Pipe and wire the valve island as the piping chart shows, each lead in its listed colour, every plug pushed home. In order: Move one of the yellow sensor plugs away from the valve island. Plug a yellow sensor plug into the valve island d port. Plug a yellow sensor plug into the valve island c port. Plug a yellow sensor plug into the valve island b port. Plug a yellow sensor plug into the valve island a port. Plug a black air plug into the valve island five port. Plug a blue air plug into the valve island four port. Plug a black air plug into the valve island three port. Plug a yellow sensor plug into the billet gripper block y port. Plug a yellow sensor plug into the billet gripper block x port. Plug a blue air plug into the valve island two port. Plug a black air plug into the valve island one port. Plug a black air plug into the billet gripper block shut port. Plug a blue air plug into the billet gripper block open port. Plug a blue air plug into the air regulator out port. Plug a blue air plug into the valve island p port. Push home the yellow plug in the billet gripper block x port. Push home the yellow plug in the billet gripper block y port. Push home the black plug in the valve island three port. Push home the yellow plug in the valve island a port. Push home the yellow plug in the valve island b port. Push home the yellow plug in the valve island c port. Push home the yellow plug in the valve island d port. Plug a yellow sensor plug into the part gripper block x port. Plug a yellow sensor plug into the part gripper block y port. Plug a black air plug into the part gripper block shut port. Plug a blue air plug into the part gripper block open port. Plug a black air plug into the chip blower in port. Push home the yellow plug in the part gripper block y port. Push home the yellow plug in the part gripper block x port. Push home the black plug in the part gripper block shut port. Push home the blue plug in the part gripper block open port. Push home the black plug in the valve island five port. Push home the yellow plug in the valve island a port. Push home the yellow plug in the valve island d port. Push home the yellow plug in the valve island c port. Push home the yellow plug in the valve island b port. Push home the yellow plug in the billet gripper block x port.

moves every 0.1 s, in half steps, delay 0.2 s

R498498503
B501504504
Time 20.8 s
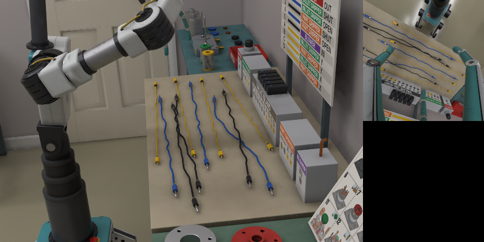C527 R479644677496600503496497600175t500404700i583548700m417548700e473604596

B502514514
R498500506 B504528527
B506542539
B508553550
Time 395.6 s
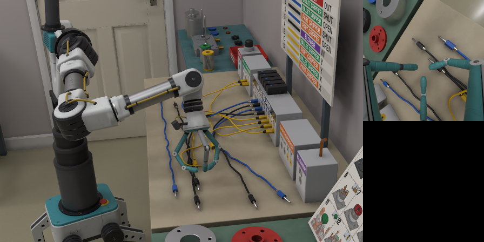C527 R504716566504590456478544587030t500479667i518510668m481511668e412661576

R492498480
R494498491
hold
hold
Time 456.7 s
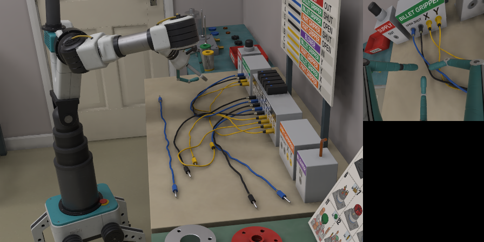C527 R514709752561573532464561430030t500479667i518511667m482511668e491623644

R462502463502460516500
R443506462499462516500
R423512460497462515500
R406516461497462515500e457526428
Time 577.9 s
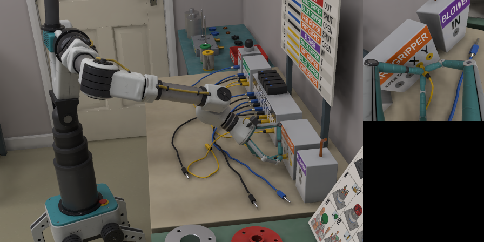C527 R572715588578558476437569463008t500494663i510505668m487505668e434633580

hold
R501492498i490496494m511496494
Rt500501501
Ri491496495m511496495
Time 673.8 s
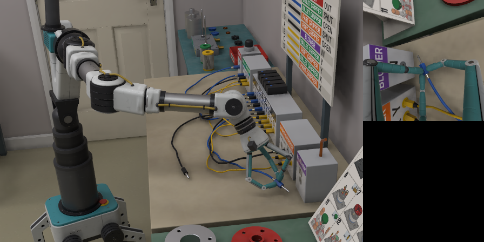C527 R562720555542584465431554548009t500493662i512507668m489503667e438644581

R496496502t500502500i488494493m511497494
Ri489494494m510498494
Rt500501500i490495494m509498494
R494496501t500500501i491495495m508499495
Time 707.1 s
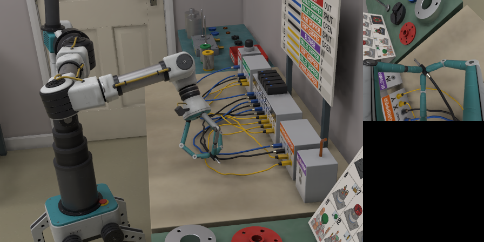C527 R516698560526581448457558569011t500490666i512507666m488506667e406643574

R541508482499456497500i486497493
R537512484499456497500m516499491
R537510484501458498500
R539512485501458498500
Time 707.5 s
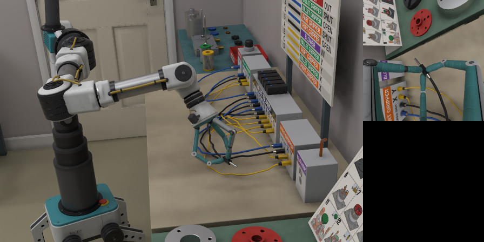C527 R526700557539581456441559556012t500490666i511507666m488506667e404644574

R541512486501458498500e507514500
R541512486499456497500e512518501
R541512486499456497500i487496493e519518501
R543516486499456497500e528520502
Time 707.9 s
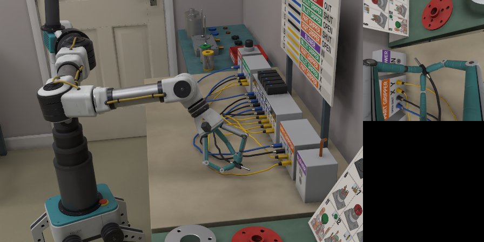C527 R534703555549581468429558539012t500490666i511508666m488506667e404645574

R545518487499456497500
R548524489499458497500
R552524491498458496500t500501500m517499490
R553526492499458494500
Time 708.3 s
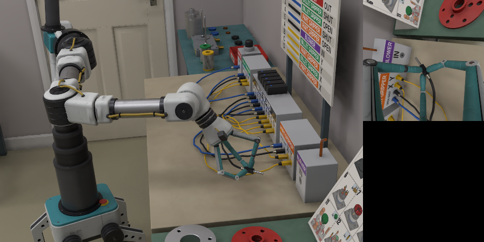C527 R543706554556581481422559520012t500490666i511508666m487506667e407648574

R553526492499460494500
R554528495499466494500
R552526498498474496500i488495494
R548522501498482496500
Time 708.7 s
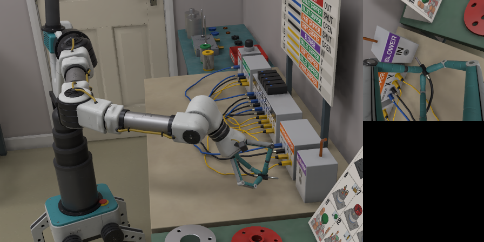C527 R553711554560580496420561500012t500491665i511508665m487506667e416651575

R541516503
R529512503
R518508505
R508502503
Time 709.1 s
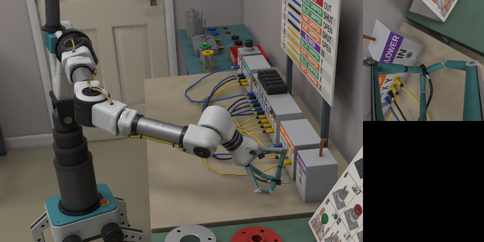C527 R562716554562579501422562492012t500491665i511508665m487505667e426652577

Ri489495495
hold
hold
hold
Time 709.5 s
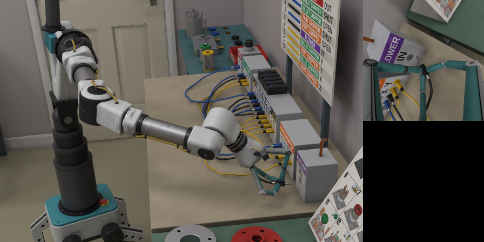C527 R564717554562578501422562492012t500491665i511508665m487505667e429652578

hold
hold
hold
Ri489495496
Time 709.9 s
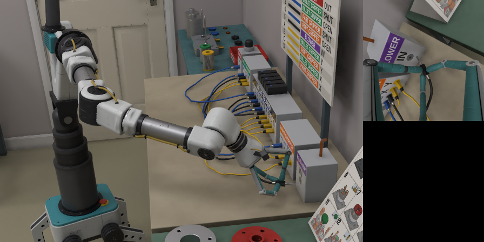C527 R564717554562578501422562492012t500491665i511508665m487505667e429652578

hold
hold
hold
hold
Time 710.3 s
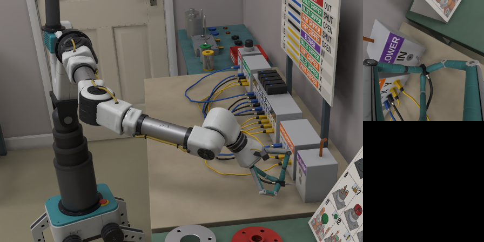C527 R564717554562578501422562492012t500491665i512508666m488505667e429652578

Rm516499490
hold
Ri489495495
hold
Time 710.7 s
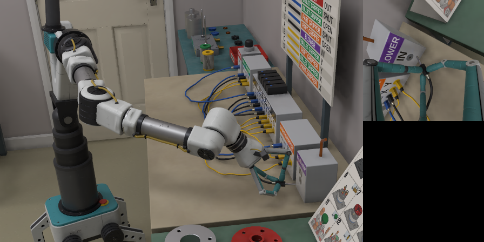C527 R564717554562578501422562492012t500491665i512508666m488505667e429652578

Rm516500490
hold
Ri489495496
hold
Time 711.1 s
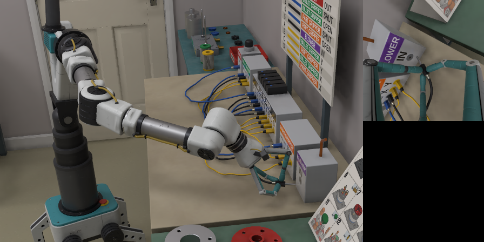C527 R564717554562578501422562492011t500491665i512508666m488505667e429652578

hold
Ri489495495
hold
Rm515500491
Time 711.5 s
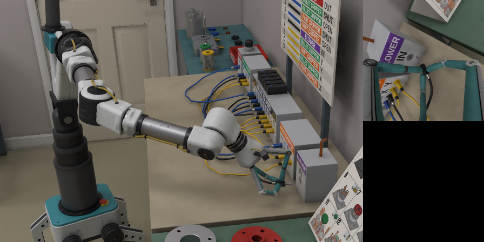C527 R564717554562578501422562492011t500491665i512507666m488505667e429652578

hold
hold
hold
hold
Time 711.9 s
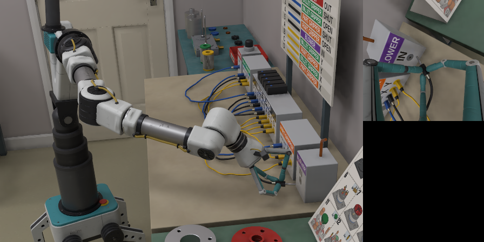C527 R564717554562578501422562492011t500491665i512507666m488505667e429652578

hold
hold
Rt500499500
Ri489496495
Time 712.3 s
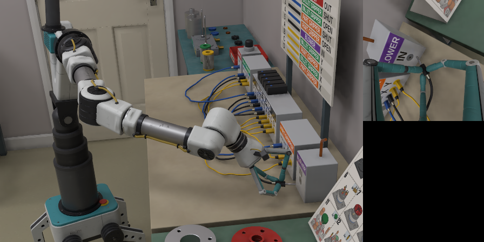C527 R564717554562578501422562492011t500491665i512507666m488505667e429652578

hold
Rt500502500i487494494m517499490
Rt500503499i486494493m519498488
Ri485494493m518499489
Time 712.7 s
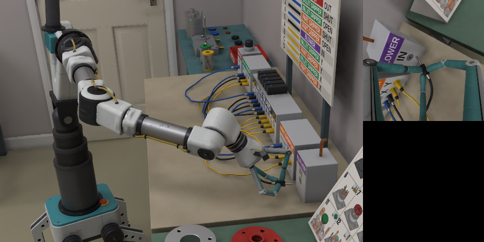C527 R564717554562578501422562492012t500490665i512507666m488505667e429652578

Ri487495494
Rt500500501m517500490
Rt500499501
Ri488495494
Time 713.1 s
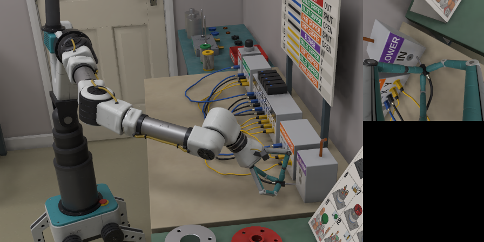C527 R564717554562578501422562492011t500492664i512507666m488505667e429652578

Ri488496495m516500491
hold
hold
hold
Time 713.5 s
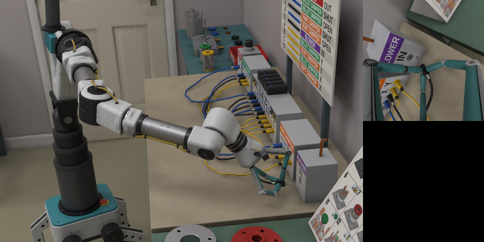C527 R564717554562578501422562492011t500491665i512507666m488505667e429652578

hold
hold
R495496504
hold
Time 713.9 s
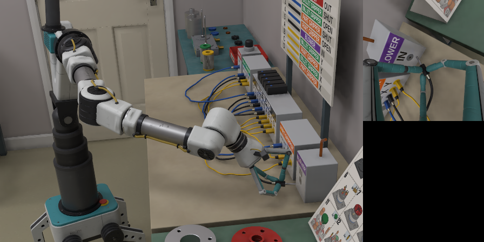C527 R564717554562578501422562492011t500491665i512507666m488505667e429652578

hold
hold
hold
hold
